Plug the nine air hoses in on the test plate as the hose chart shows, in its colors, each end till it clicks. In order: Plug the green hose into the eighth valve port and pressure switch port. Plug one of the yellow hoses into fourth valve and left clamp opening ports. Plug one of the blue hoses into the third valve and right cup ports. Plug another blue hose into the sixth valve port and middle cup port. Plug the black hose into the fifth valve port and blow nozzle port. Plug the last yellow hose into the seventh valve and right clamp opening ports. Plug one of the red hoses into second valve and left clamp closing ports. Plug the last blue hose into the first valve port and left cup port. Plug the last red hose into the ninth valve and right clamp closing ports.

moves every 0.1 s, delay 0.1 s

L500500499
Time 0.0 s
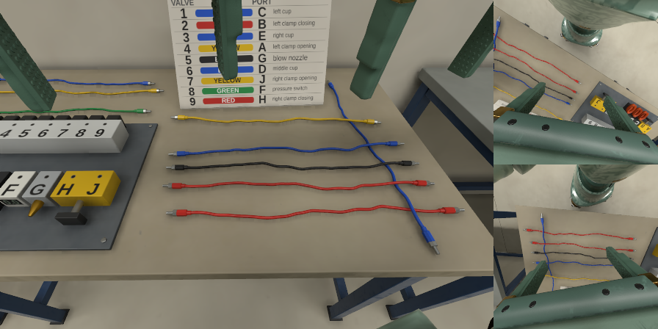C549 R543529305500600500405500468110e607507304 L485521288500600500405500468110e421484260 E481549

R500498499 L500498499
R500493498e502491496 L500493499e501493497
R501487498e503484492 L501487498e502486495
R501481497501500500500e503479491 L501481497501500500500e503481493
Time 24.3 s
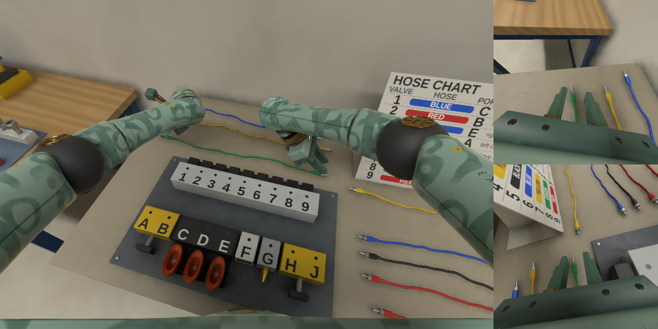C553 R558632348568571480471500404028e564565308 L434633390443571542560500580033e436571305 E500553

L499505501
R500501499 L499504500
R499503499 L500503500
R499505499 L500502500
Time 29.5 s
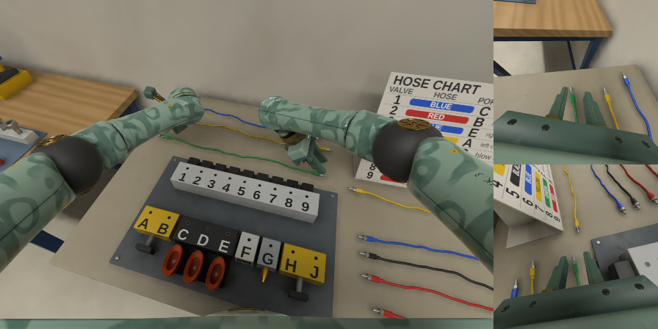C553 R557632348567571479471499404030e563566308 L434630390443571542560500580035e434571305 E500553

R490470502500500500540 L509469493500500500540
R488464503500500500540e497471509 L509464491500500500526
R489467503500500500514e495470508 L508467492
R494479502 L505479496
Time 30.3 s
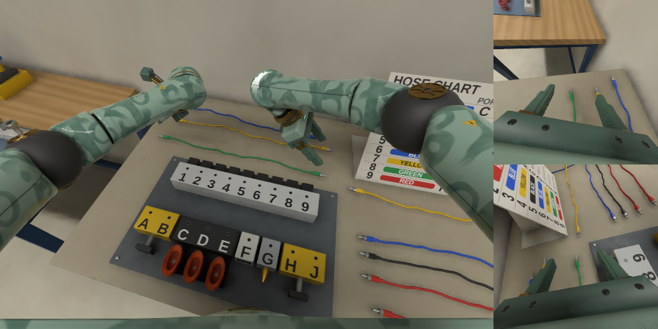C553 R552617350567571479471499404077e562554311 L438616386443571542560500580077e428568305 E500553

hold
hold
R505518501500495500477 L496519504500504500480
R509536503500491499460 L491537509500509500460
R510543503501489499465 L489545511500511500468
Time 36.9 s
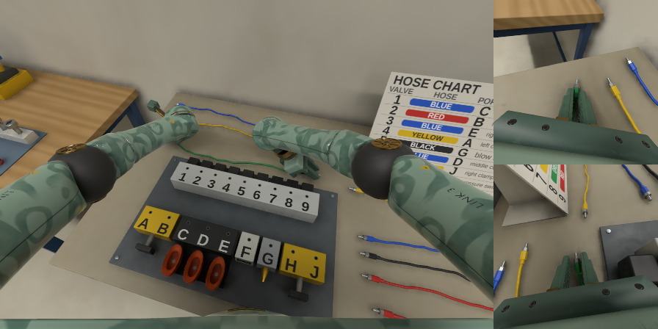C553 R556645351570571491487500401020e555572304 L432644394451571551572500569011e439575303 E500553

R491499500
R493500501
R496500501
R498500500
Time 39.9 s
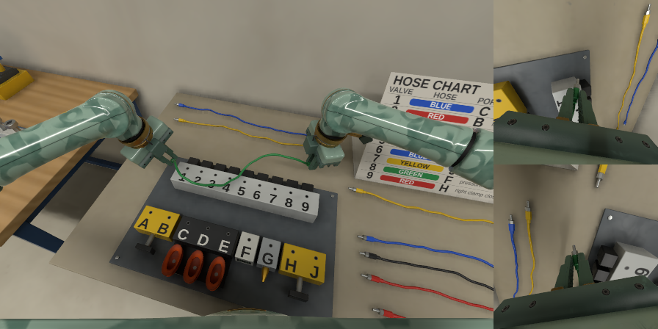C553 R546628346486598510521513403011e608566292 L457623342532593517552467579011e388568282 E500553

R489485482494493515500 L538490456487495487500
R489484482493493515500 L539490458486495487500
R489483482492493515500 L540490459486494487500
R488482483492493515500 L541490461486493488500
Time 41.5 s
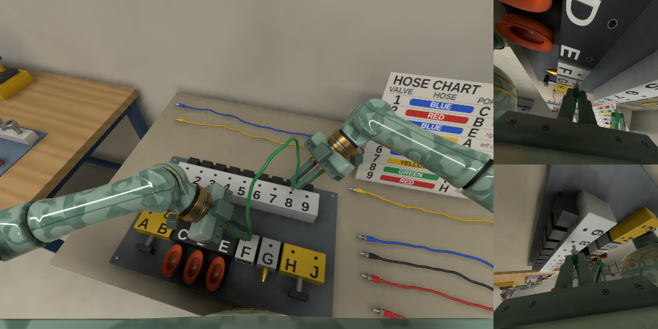C553 R532622328435570471541500409011e610575286 L504625298570570487518500598011e399586277 E500553

R500500500
hold
hold
hold
R499501499 L500501500
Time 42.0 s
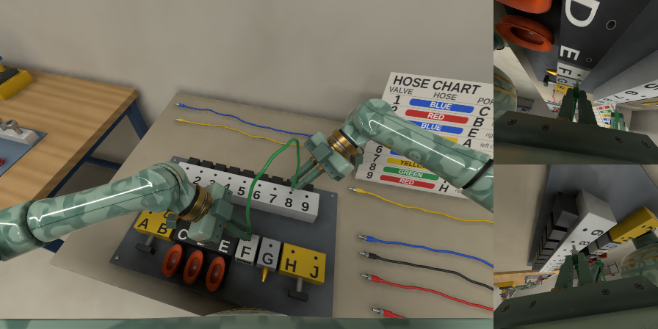C553 R532622328435570471541500409011e610575286 L504626298570570487518500598011e399586277 E500553

R497504499 L500504500
R497506499 L500506500
R499506499 L500506500
R500506499 L500506500
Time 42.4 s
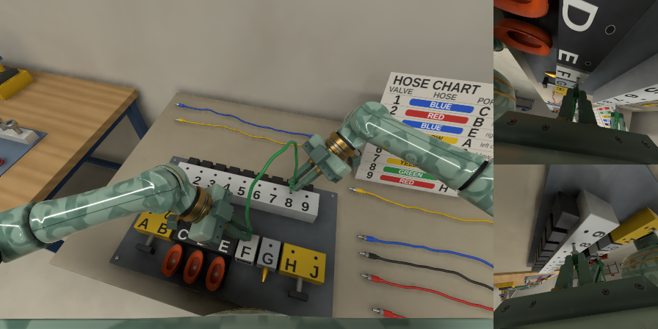C553 R531625327435570471542500409011e609576285 L504628298570570487518500598011e399587277 E500553

R500506500 L500506499
R500508500 L500507499
L500508500
R499507499 L500506500
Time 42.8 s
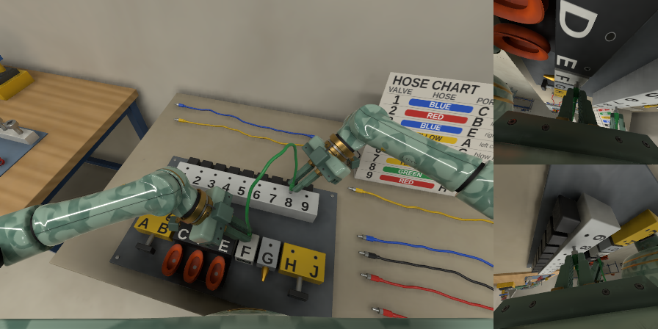C553 R532626328435570471541500409011e608577285 L504630298571569487518500598011e399588276 E500553

R499504499 L500505499
R499505499 L500506499
R499506499500500500500 L500507499
R499506499
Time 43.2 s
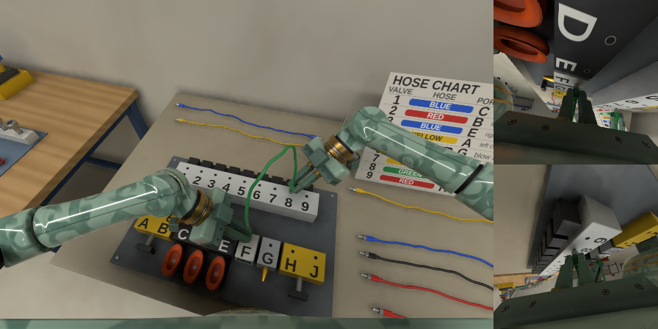C553 R531627328435570471541501409011e608577285 L504631298571569487518499598011e399588276 E500553

R499507499 L500505500
L500506500
R499506499
R499506499 L500507500
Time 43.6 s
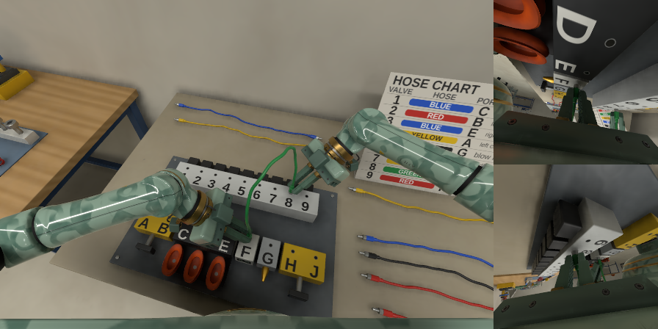C553 R532628328435570471541501409011e608578285 L504631299571569487518500598011e399588276 E500553

R499507499
L500508500
R499508499
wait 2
R499505499 L500505500
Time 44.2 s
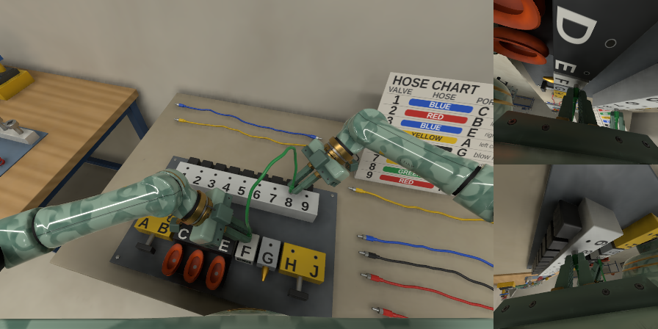C553 R532628328434569471541501409011e608578286 L504631299572569487518499598011e399588276 E500553

R499502499 L500502500
R499500499 L500500500
R499499499 L499499500
hold
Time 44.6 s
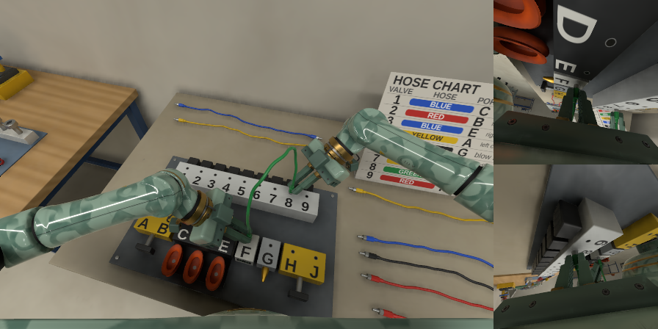C553 R531628327435570471541501409011e608577285 L504631298571570487518500598011e399588276 E500553

hold
R499499499500500500514 L499499500500500500514
hold
hold
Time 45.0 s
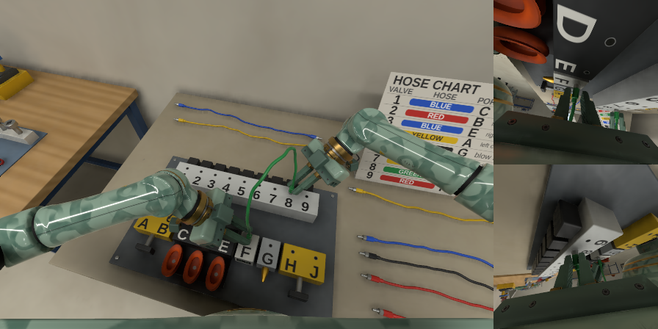C553 R531628327435570471541501409025e608577285 L504631298571570487518500598025e399588276 E500553

hold
R505495502 L496495500
R513486505501500499500 L487488503501500501500
R522477508502500497500 L477482507502501503500
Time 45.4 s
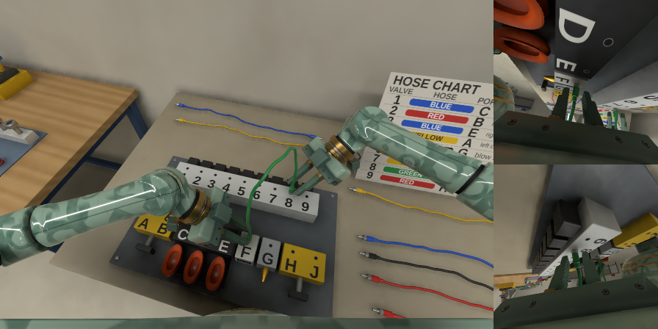C553 R534625328435571471541501409025e610576285 L501628299570570487518500598025e397586276 E500553

R529472510503500495500 L471478511503502505500
R534470512505500493500 L467476516505503507500
R537469513507499491500 L463477520507504510500
R537471512509499489503 L462481523508505512504
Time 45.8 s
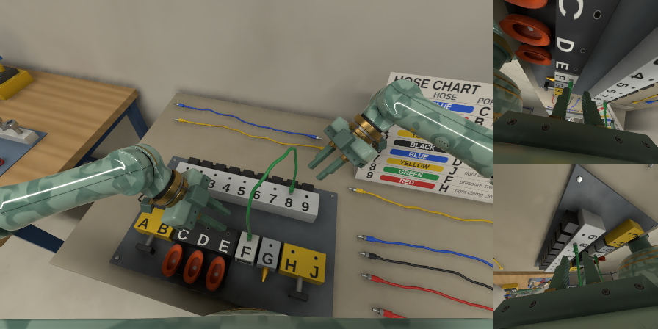C553 R550611334445581479542505409025e617566284 L484617307560580491523493597026e389575278 E500553

R535475511509500487500 L462484526508506513500
R532479511509500486504 L464487527509506514503
R529483512510499486500 L466490527509506515500
R526488511510499486503 L468493527509506515504
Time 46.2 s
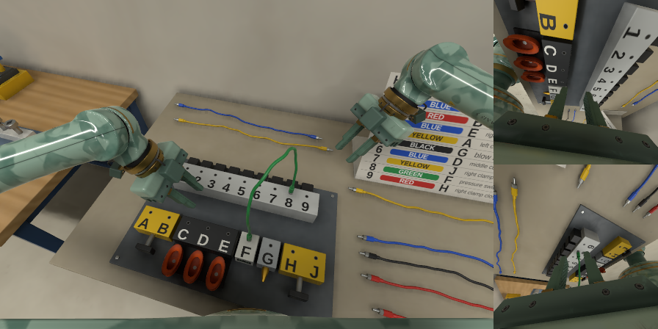C553 R562603339460591490543509410031e622557283 L471613317544590497533487594032e386565281 E500553

R524492511509499486500 L469495528510506514500
R520496511509499486503 L470498529510506514503
R517500511509499485500 L471500530510506514500
R515504511509499485500 L473503530510506514500
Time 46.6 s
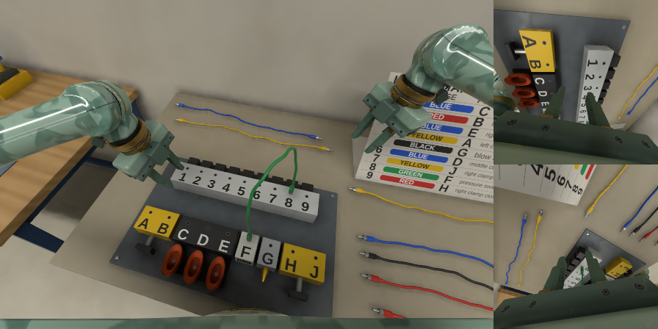C553 R572601344481598502547511412037e623554283 L458611330525596507544482588039e386560283 E500553

R512507510509499486500 L475505529510505514500
R508507508507499489500 L482504522507504510500
L492501510503502505500
hold
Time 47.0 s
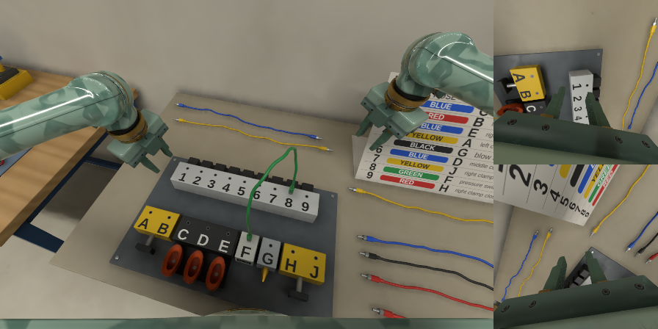C553 R575604347496599512550512414037e622554284 L450613339512598516552480583039e387559285 E500553

hold
hold
hold
R500501499
hold
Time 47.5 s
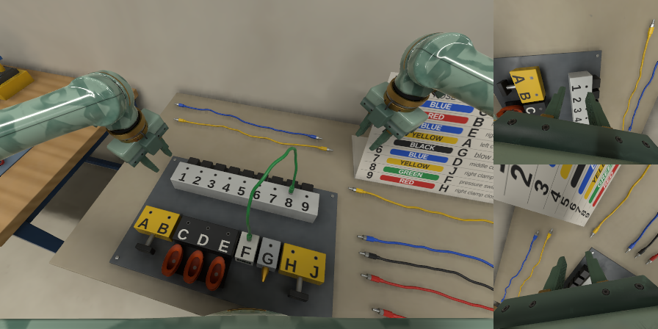C553 R575604347496599512550512414037e622554284 L450613339512598516552480583039e387559285 E500553

hold
hold
B502502498
B506507491
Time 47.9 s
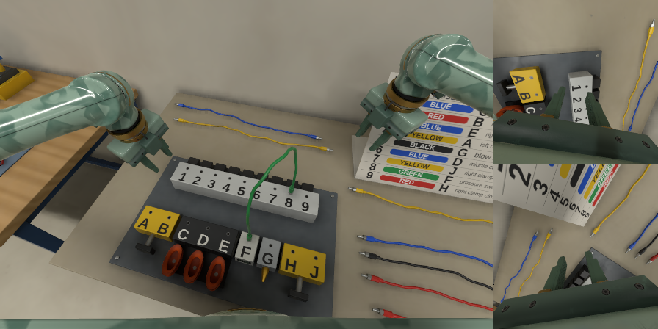C553 R575604347496599512550512414037e622554284 L450613339511598516552480583039e387559286 E500553

B512514482
R499500501 B517520474
B520522470
B521523470
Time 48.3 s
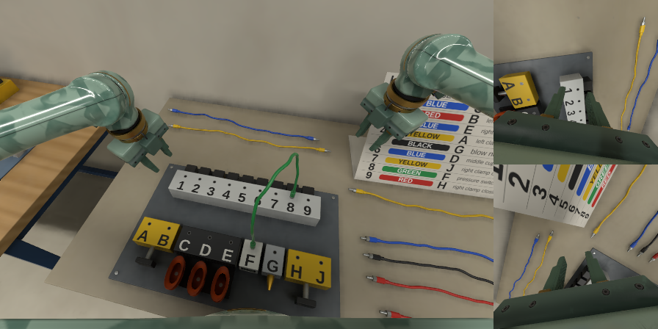C553 R575604347496599512550512414037e622554284 L450613339512598516552480583039e388559285 E500553

B519521474
B514515480
B507508489
hold
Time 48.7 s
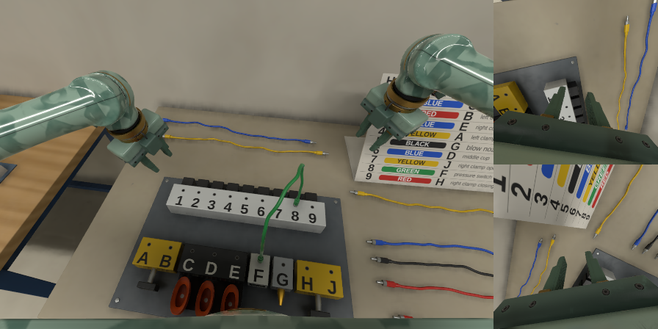C553 R576604347496599511550512414037e623554283 L450613339512598516552481583039e388559285 E500553

hold
hold
hold
R496512508503501496500 L491507513503502504500
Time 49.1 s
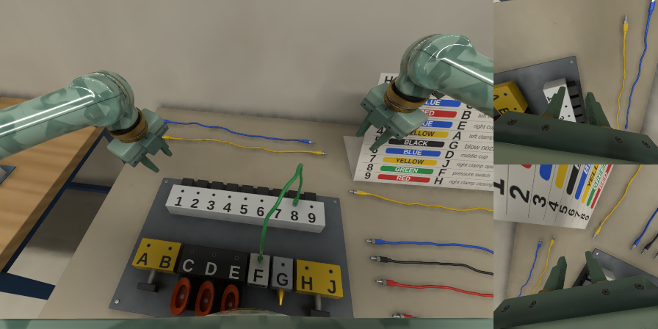C553 R575604347496599512550512414037e622554283 L450613339512598516552480583039e387559285 E500553

R493523515506501491500 L484513527506504509500
R490529520507502487500 L480516536508505511500
R488531523508503485500 L478517541509505513500
R488529524508503485500 L477516542509505515500
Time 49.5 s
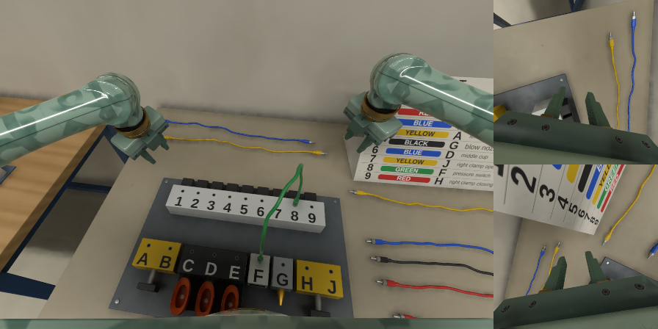C553 R571618356516596522549512414037e613561290 L441620356495596527562482576039e392562289 E500553

R490524524507503485500 L479513541509505515500
R492518522506504484500 L483509541510504515500
R492512521506504483500 L486505540509503516500
R492505519505505483500 L489501539509503516500
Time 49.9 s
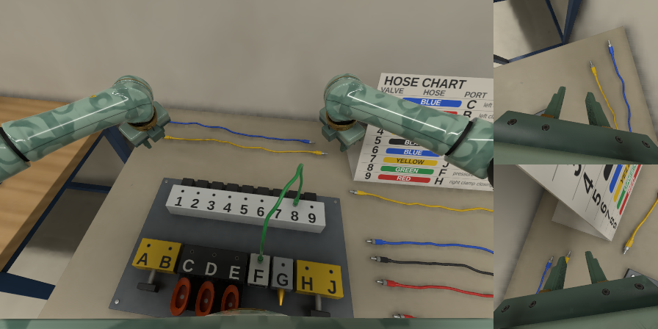C553 R567625366539588527546507411037e598565299 L434624373476589539570488571039e401565295 E500553

R493499516504506484500 L493498537509503516500
R493497513503507484500 L497497534509502516500
R492499510503507485500 L500500531508502516500
R493509507503505487500 L501511524507502514500
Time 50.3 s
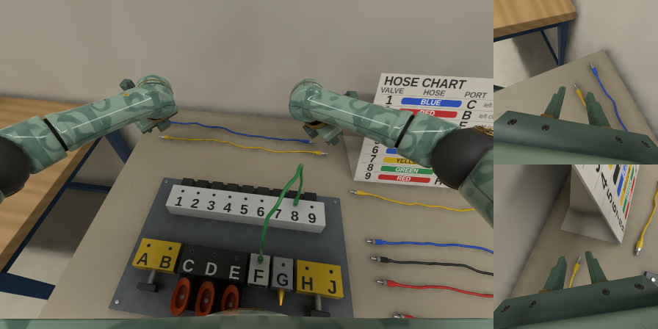C553 R565625371558577526538502408037e581566305 L432624386460578548573496568039e414566302 E500553

R495519505502504490500 L501521517506501510500
R497524502 L501524509504501506500
R499521500501501498500 L501522503
R500512499 L501512501501500501500
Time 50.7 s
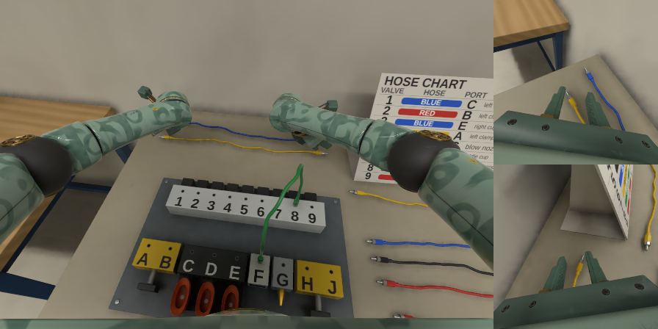C553 R563635373567570524534500406037e569571305 L432634391453571552574500567039e425571303 E500553

R500504500 L501503500
hold
L500500499
R499501499 L500502499500499500503
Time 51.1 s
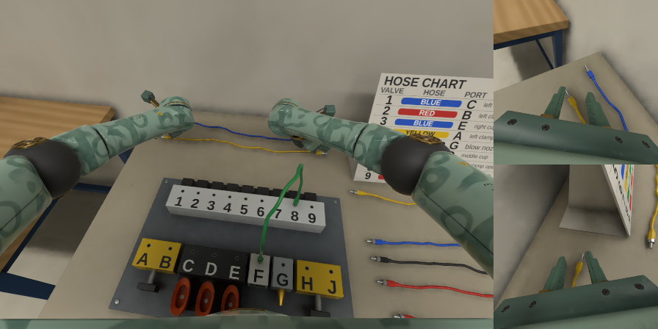C553 R563635373567570525535500406037e568571305 L433635391453571552574500567039e426571303 E500553

R498511500 L501511499500494500500
R497520500 L503520499500490499496
R498519500 L503519499500493500500
R499514500 L501513499
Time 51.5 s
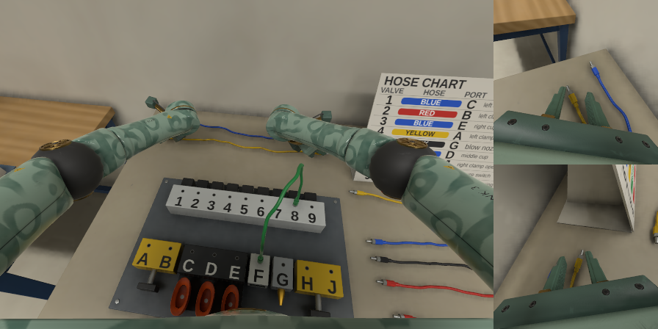C553 R562642373567570524534500406037e562573304 L433641391448571547567500574037e437573303 E500553

R499508500 L500507499
R499504499 L500504499
hold
hold
